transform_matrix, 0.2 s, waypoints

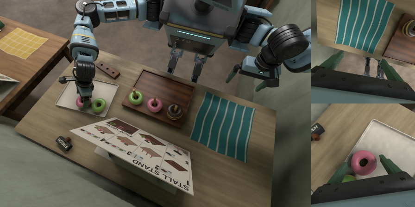R 635 -460 840, 38 -33 -87, -65 -76 0, 95. L 402 261 1025, 0 0 -100, 0 -100 0, 110. Base. Camera 821 25 1509, -40 -14 -91, -34 94 0
right matrix: 0.658 -0.651 0.379 0.635 -0.562 -0.759 -0.327 -0.460 0.501 0.003 -0.866 0.840; gripper: 0.095
left matrix: 1.000 0.000 0.001 0.402 0.000 -1.000 0.000 0.261 0.001 0.000 -1.000 1.025; gripper: 0.110
base: 0.000 0.000 0.000

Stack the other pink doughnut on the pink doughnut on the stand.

right matrix: 0.661 -0.644 0.384 0.636 -0.557 -0.765 -0.324 -0.460 0.503 0.000 -0.864 0.828
